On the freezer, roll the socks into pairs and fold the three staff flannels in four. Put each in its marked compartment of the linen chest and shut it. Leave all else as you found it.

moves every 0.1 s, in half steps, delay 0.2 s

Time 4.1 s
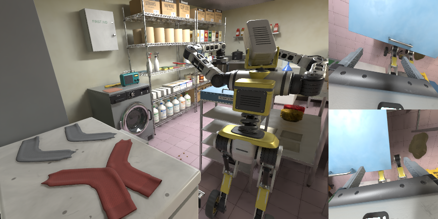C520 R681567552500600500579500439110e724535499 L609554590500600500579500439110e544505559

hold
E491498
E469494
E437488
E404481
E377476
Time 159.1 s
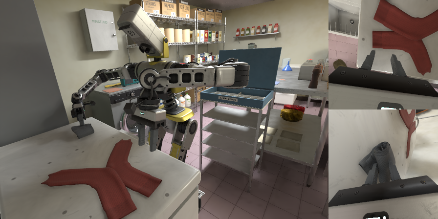C520 R377593458537559428527419448030e378537562 L480571363488598487427501569045e556522388

R494484511
R490478515
R488476520
R490478521
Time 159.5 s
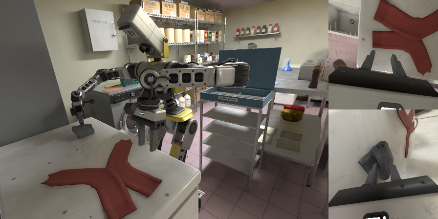C520 R376590460537559428527419448030e379536564 L480571363488598487427501569045e556522388

R494486514
R499494504
hold
hold
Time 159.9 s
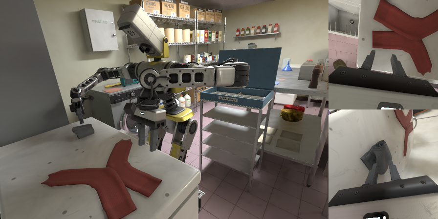C520 R374586463537559428527419448030e380535567 L480571363488598487427501569045e556522388

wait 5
R503492497500498503500 L499500496500504500500
R506480492500496506500 L496502490500510497503
R510466485501492513500 L490506484497518494500
R512456478501490518504 L486508477496526493496
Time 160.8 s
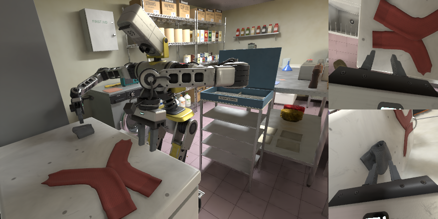C520 R374585463537559428527419448030e380535567 L479571363488598487428501569045e556522388

R513454471501490521500e490478484 L486508474494532491500
R516456468501490521500 L486508474496532490494
R516460465501490521497 L485508473496532490500
R513464462501490521500 L485508473494532491500
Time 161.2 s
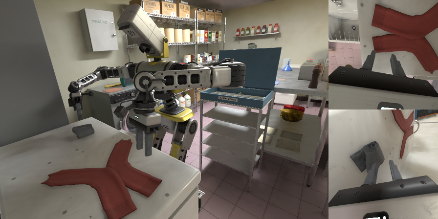C520 R377577458534564431540424450034e379532565 L477573359491599486442506581042e551521386

R515468458501488521500 L486508474494530491500
R516472456501488521500 L486510474494530491497
R515478455500490520500 L486512474494532491500
R512482455500490520500 L486512474494532491500
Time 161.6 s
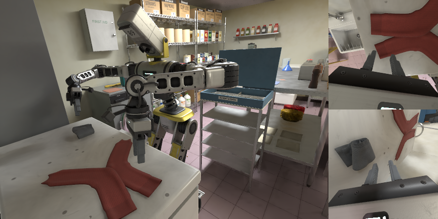C520 R380569450529569434556432453031e376528557 L474574353494599485463512592041e545521384

R512486455501490521500 L485510476494530491500
R514488451501488521504 L486510477494530491500
R515494449501488521500 L488512479494530491500
R514498448500490523500 L489512477496532490496e473498495
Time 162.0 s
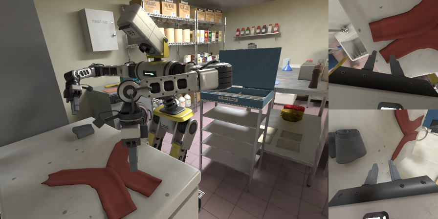C520 R383565440523574436570442458031e373525547 L471577347497598482487517598038e540521383

R514502445498488521500 L489514477499532490500e470498495
R514504442498486518504 L488514479500530489500e469498497
R514512439497486517504 L488516481502530487500
R512516435495486518500 L488516481500530489500
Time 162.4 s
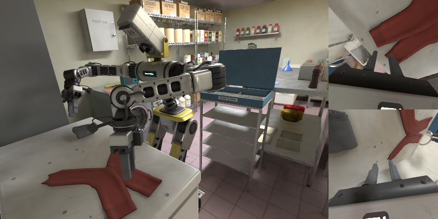C520 R386564429516577438582454464031e372522534 L468579343500598480512520597034e534521382

R511520431497484520497 L488516481500530489500
R512524427497484520500e515500427 L486516480503530489500
R513530424495486518507 L488518481503530489503
R510532421495486518500 L489518483502530487497
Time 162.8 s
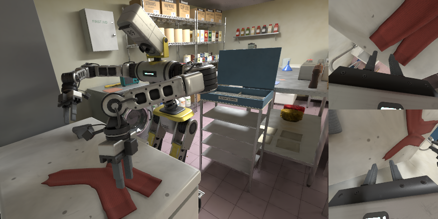C520 R388567414512578439591466475035e374523520 L465583338504598480535517592034e527522382

R511538420497486520500 L489518483500530489500
R508542417497486520500 L488520484502530487500
R508548414495486518500 L489520483502532487500
R508552414495486518500 L489520483502530487500
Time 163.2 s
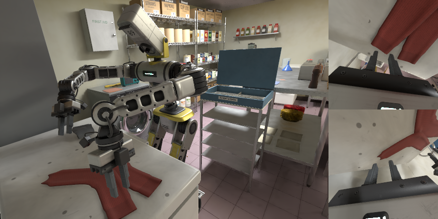C520 R391574397508578438597479486032e379525503 L463587335509598481556511582031e519524382

R507554415495486518500 L490520484502528490500
R506554417495486518500 L489518486502528490503
R505546434497490514500 L492516489500522492500
R505534453498494510500 L494512491500514494495
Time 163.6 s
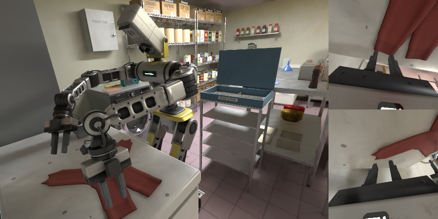C520 R393585379505578437600492498032e391533485 L460591331513597480574504567031e512527383

R500518475 L499504496500508497500
hold
R497500500499500501500
hold
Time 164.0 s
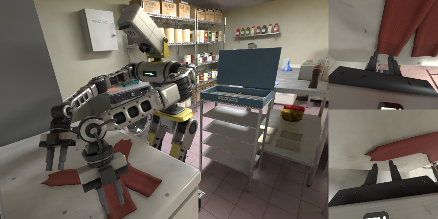C520 R394593368503577437600500504032e405539473 L459594329515597479582500558029e507529384

hold
hold
R501504499 L500506500
R501510499 L499512501
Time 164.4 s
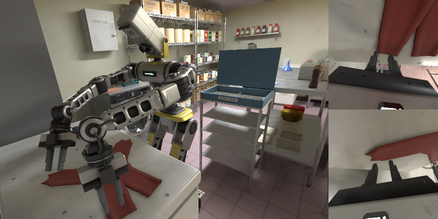C520 R393593368502577436600500504032e405539473 L459594329515597479582500557029e508529384

R500520500 L497520503
R497526500 L499526504
R497522500 L499522504
R499514499 L499514504e497500500
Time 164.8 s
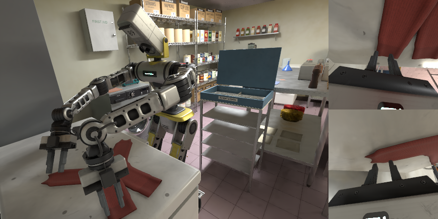C520 R393596368502577436600500504032e406541473 L459597330515597479582500557029e507530384

R500506500500502500500 L499506501
R500502500
L500500500
hold
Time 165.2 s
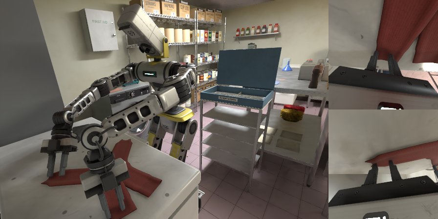C520 R393598368502577436600500503032e407543472 L458600330515597479582500557029e507531384

hold
R500504500 L500502500
R500506500 L500506500
R500506500 L500508500
R500506500 L500506500
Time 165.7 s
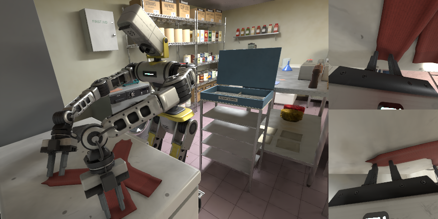C520 R393599368502577436600500503032e407543472 L458600330515597479582500557029e507531384

R500508500 L500508500
R500510500
hold
L500510500
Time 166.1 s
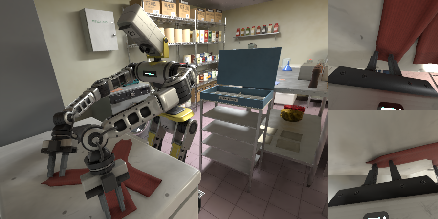C520 R393599368502577436600500503032e408544472 L458600330515597479582500557029e506532384

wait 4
R500510500501500499493 L500510500500500500492
R503510500 L501508501
R504510501501500501497 L504508501500500500497
R504510501 L504510501
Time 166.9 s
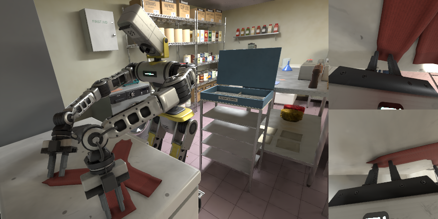C520 R393599368502576435600500503025e408544472 L458600330515597478582500557021e506532384

R504510501503500500494 L504510501503500500494
R506508500 L506508503
R506510500501500499497 L506508500500500500497
R507510502 L507510502
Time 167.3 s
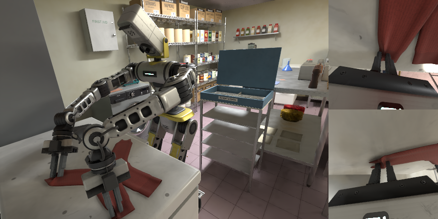C520 R394599368501576435600500503016e407544472 L459600331514597479582500557012e508531384

R504510501503498500496 L506510503501500499497
R504510501 L506508503501500499500
R504510501503500500497 L504510501
R506510503 L506510500
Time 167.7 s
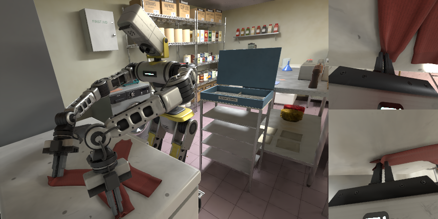C520 R395599367502576435600500503009e407544472 L460600331514597479582501557004e509531383

R507510502 L507510502
hold
R507510502 L503508500
hold
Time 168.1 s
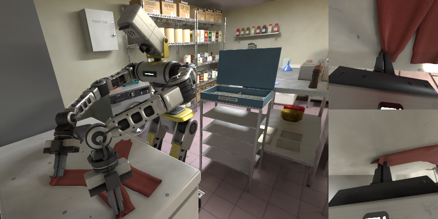C520 R395599368502576435600500503003e407543473 L460600332514597478582501557004e510531383

L503510500
hold
hold
hold
R503502500503496500500 L503506500
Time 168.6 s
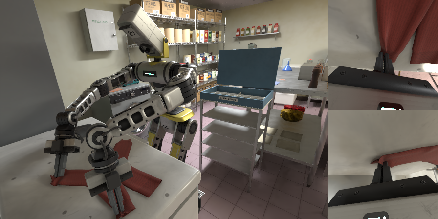C520 R396599368502576435600500503003e406543473 L460600332514597478582501557004e510531383

R504492501503494500500 L503500500501498499500
R506472503504490499500 L504492501501496501500
R504454504506484500500 L504480501501496504500
R507450507504482501500 L504474501501496504500
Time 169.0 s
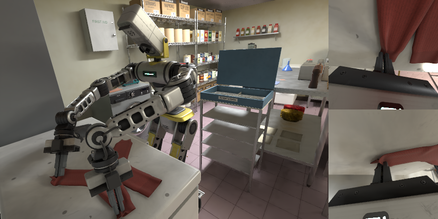C520 R397598368504577436600500506003e406543473 L460600332515597479582500558004e510531383

R513452507504482501500 L504476504501496504500
R513454510506482500500 L503480506501496504500
R514456512506482500500 L504478504500496503500
R514462514504482501500 L504478504500496503500
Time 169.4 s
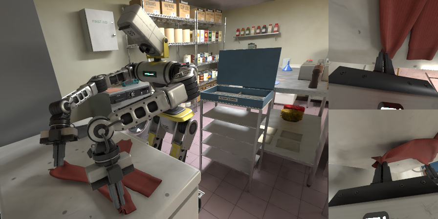C520 R399586370512580441598500521003e404536473 L461595333512597481579503561004e514528382

R515464516504482501500 L506480506501496504500
R515466516506480500500 L507482507501496504500
R514470517506480500500 L506482506500496506500
R518472519504480501500 L504484507500494506500
